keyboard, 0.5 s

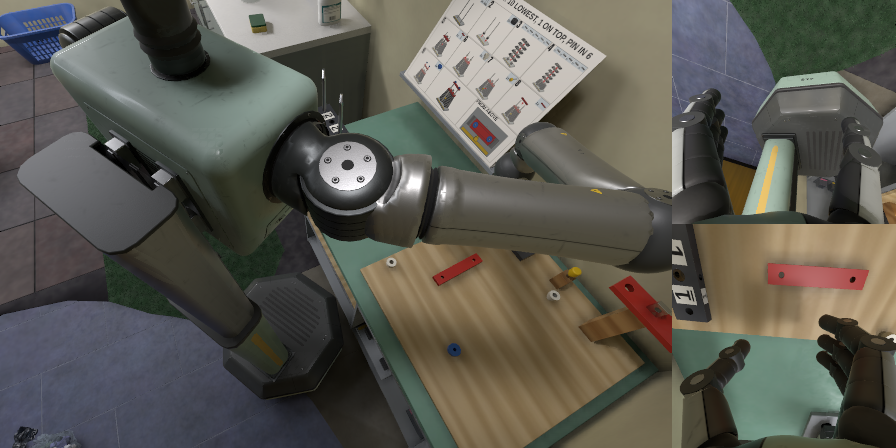R 385 748 442, 0 100 0, -81 0 -58, 75, tips 0 -48 145, 23 45 147, 0 45 147, -23 45 147. L -531 1230 521, 0 98 -21, 75 13 65, 126, tips 0 76 145, 23 -74 147, 0 -74 147, -23 -74 147. Base. Camera 1701, 2 86 51, 100 -2 0

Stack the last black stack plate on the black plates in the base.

R> d121 f45 w13 e8
